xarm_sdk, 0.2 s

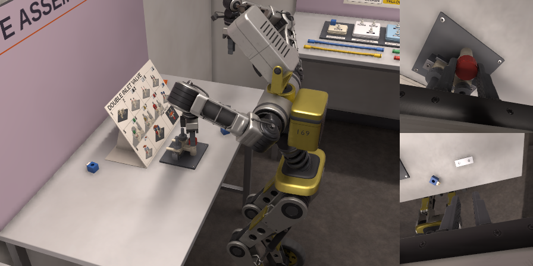R 321 -299 321, 0 0 -100, 1 -100 0, 22. L 367 66 80, 0 0 -100, -39 92 0, 33. Base. Camera -211 1453 1190, 30 -76 -58, -94 -35 -2
right.set_servo_cartesian([320.7, -298.9, 321.3, 180.0, 0.1, 0.6])
right.set_gripper_position(168)
left.set_servo_cartesian([367.4, 66.4, 80.2, -179.9, -0.3, -156.8])
left.set_gripper_position(251)
base.move(0.0, 0.0, 0.0)

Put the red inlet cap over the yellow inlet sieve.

left.set_servo_cartesian([367.4, 66.4, 79.2, -179.9, -0.3, -166.3])
left.set_gripper_position(0)
